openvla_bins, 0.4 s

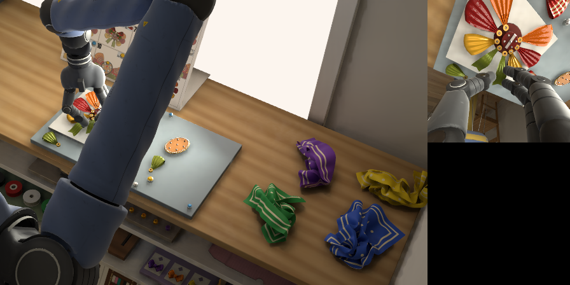R -329 -61 1851, 4 78 62, 100 -7 3, 12, tips 0 -17 177, 15 18 179, -15 17 178. Camera 1416, 8 -68 -73

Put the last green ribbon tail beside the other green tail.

130 131 131 127 126 132 0 128 128 128 128 128 128 128 128 128
